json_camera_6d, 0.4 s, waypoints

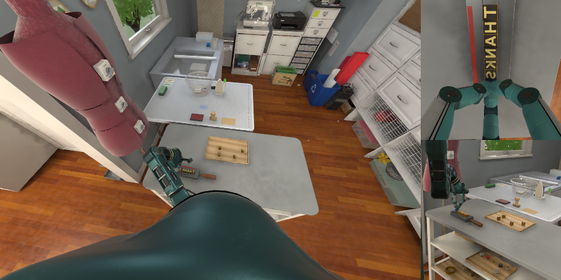R -190 156 806, 0 57 82, -67 61 -43, 0, tips 0 -6 152, 5 3 152, -5 3 153. Base. Camera 1551, 0 -58 -82
{"arm": {"position": [-0.190, 0.156, 0.806], "rotation": [0.743, 0.548, -0.384, -0.669, 0.609, -0.426], "gripper": 0.000, "thumb": [0.000, -0.006, 0.152], "index": [0.005, 0.003, 0.152], "middle": [-0.005, 0.003, 0.153]}, "base": [0.000, 0.000, 0.000]}

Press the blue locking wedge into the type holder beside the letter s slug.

{"arm": {"position": [-0.190, 0.158, 0.809], "rotation": [0.743, 0.548, -0.384, -0.669, 0.609, -0.426], "gripper": 0.040, "thumb": [0.000, 0.020, 0.133], "index": [-0.027, -0.016, 0.121], "middle": [0.029, -0.017, 0.120]}, "base": [0.000, 0.000, 0.000]}
